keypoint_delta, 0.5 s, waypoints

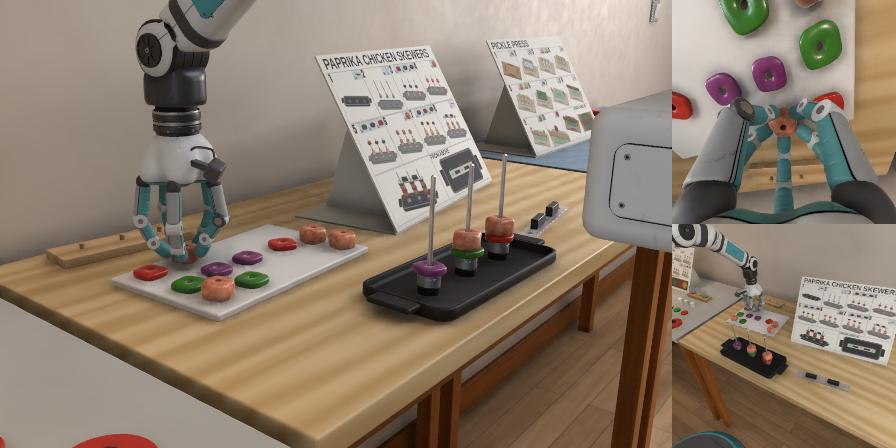R -198 298 898, 0 100 0, -95 0 30, 29, tips 0 -22 146, 22 -6 147, 13 19 147, -13 18 146, -21 -7 147. Base. Camera 334, 0 29 96, 100 0 0

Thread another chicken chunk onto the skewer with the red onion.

R500469500486500505514500496t500509496i487503494m493489494r507491495l513504493 B500500500
